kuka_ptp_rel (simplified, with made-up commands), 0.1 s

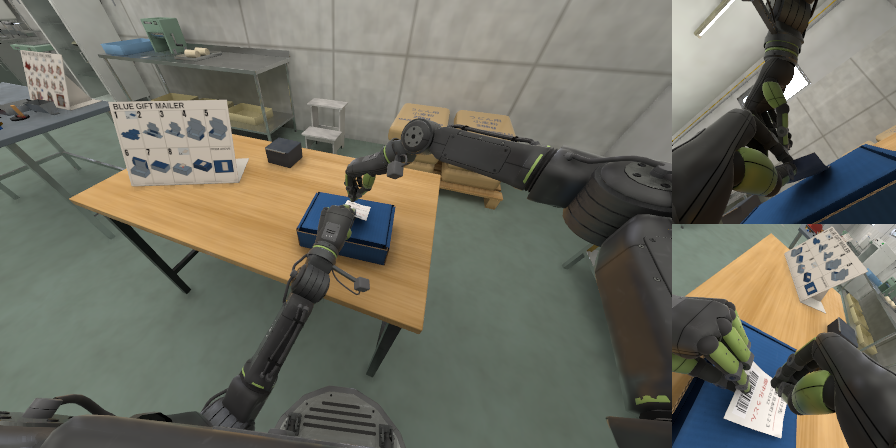R joints 97 22 -100 71 119 -46 -31, 580 0 154, 3 9 -100, 35 93 10, 0, tips 14 49 122, 22 52 125, 4 50 124, -13 51 122, -28 53 109. L joints 5 -1 -26 111 -32 -20 31, 538 7 126, 85 -25 -46, -45 12 -89, 0, tips 16 -40 124, 17 -51 125, 6 -45 63, -10 -43 55, -22 -42 51. Torso joints 350. Base. Head 6 46. Camera 103 7 540, 69 7 -72, 10 -100 0

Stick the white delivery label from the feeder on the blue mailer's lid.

R: PTP_REL {A1 -0.54, A2 -0.10, A3 -0.02, A4 -0.09, A5 -0.29, A6 0.37, A7 -0.13}
R: GRIP(0.5)
L: PTP_REL {A1 -0.96, A2 -0.14, A3 0.51, A4 -0.31, A5 -0.41, A6 1.31, A7 0.11}
